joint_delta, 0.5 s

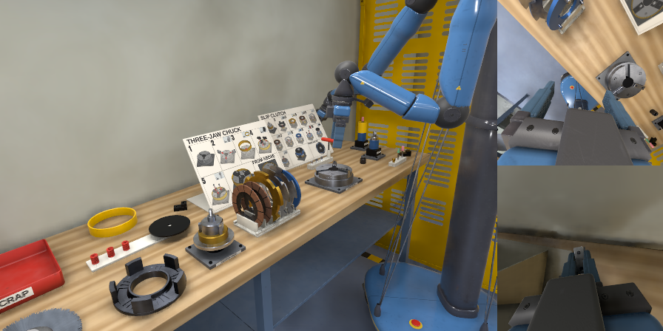R joints 57 35 36 30 -55 -48, 482 -668 104, 51 -5 -86, -34 -93 -15, 16. L joints -13 -3 123 0 -112 13, 411 140 247, 12 -3 -99, 0 -100 3, 94. Torso joints 844. Base. Camera 495 1217 533, 20 -92 -33, -98 -19 -7

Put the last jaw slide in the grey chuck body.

R504386859424309667484 B500500500
